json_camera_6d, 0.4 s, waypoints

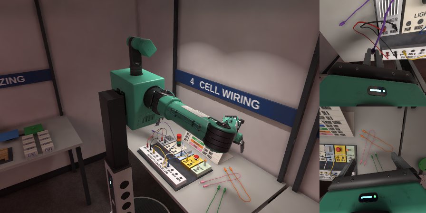R 434 239 1276, 25 74 62, 72 28 -63, 110. L -20 145 1825, -19 87 45, 22 48 -85, 11. Base. Camera 1089, -1 -91 -42
{"right": {"position": [0.434, 0.239, 1.276], "rotation": [0.644, -0.605, 0.468, 0.723, 0.283, -0.630], "gripper": 0.110}, "left": {"position": [-0.020, 0.145, 1.825], "rotation": [0.957, 0.066, 0.282, 0.216, 0.484, -0.848], "gripper": 0.011}, "base": [0.000, 0.000, 0.000]}

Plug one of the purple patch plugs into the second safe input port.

{"right": {"position": [0.434, 0.239, 1.276], "rotation": [0.642, -0.607, 0.468, 0.724, 0.281, -0.630], "gripper": 0.110}, "left": {"position": [0.015, 0.181, 1.725], "rotation": [0.936, -0.329, 0.128, 0.279, 0.469, -0.838], "gripper": 0.000}, "base": [0.000, 0.000, 0.000]}
